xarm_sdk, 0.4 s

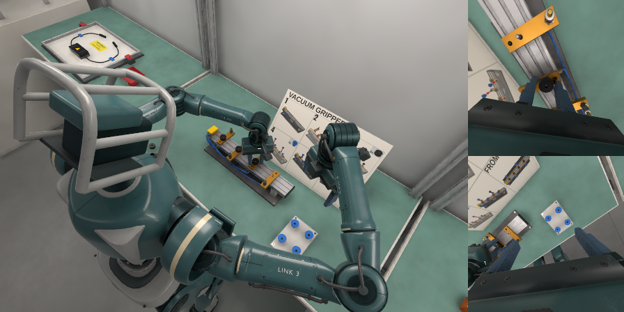R 386 -350 276, 0 0 -100, -55 -83 0, 110. L 467 -99 95, 0 -1 -100, -68 73 -1, 34. Base. Camera -68 -392 923, 48 36 -80, 60 -80 0
right.set_servo_cartesian([386.4, -350.1, 276.3, -179.9, -0.2, -33.5])
right.set_gripper_position(850)
left.set_servo_cartesian([466.6, -99.0, 94.9, -179.6, -0.2, -136.9])
left.set_gripper_position(265)
base.move(0.0, 0.0, 0.0)

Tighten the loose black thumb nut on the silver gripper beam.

left.set_servo_cartesian([466.6, -99.1, 95.0, -180.1, -0.2, -80.3])
